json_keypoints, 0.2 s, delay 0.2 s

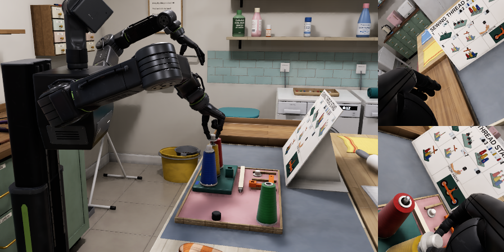R 478 13 165, 0 0 -100, 94 34 0, 7, tips 13 25 104, 13 52 105, 6 37 53, -8 36 47, -18 35 43. L 392 413 366, 0 0 -100, -100 0 0, 81, tips 13 10 103, 18 -89 104, 3 -90 105, -11 -90 102, -24 -88 86. Base. Camera 436 -1170 500, -3 97 -25, 100 3 0
{"right": {"points": [478.8, 13.1, 285.5, 465.9, 8.6, 165.5, 490.8, 17.7, 165.5], "thumb": [12.6, 25.4, 104.2], "index": [12.9, 51.6, 105.5], "middle": [5.8, 37.4, 53.1], "ring": [-8.2, 36.0, 46.8], "little": [-18.4, 34.8, 43.0]}, "left": {"points": [392.5, 412.9, 485.5, 342.1, 412.5, 365.6, 442.7, 412.7, 365.4], "thumb": [12.6, 10.4, 103.3], "index": [17.8, -89.1, 104.2], "middle": [3.4, -89.6, 105.2], "ring": [-10.6, -90.1, 102.1], "little": [-23.7, -87.9, 85.7]}, "base": [0.0, 0.0, 0.000]}

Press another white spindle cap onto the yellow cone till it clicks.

{"right": {"points": [472.8, 23.1, 281.5, 470.2, 9.7, 161.9, 489.0, 16.5, 162.4], "thumb": [13.3, 33.4, 102.2], "index": [14.8, 42.2, 102.3], "middle": [5.7, 37.5, 53.1], "ring": [-8.3, 35.3, 47.3], "little": [-18.0, 34.4, 43.4]}, "left": {"points": [392.6, 412.3, 485.6, 342.1, 412.1, 365.7, 442.7, 412.3, 365.6]}, "base": [-0.1, 0.0, 0.000]}
